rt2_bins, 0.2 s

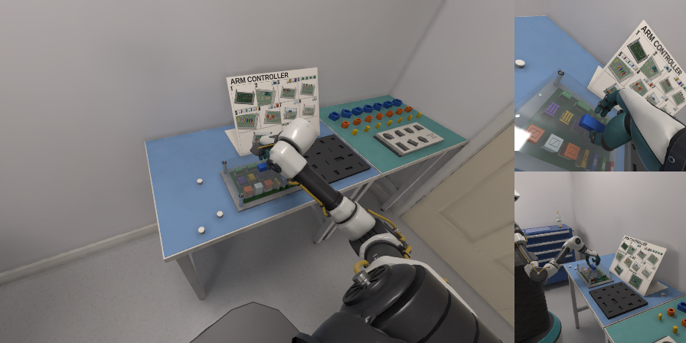R 493 -401 96, 5 -6 -100, 98 -21 6, 34, tips 15 22 124, 24 71 125, 7 72 125, -10 41 66, -21 39 60. Base. Head -36 40. Camera 134 -54 574, 52 -45 -73, -58 -81 9

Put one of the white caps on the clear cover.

0 128 128 133 128 128 128 165 128 128 128 128 128 128 128 128 128 128 128 128 128 128 128 128 128 128 128 128
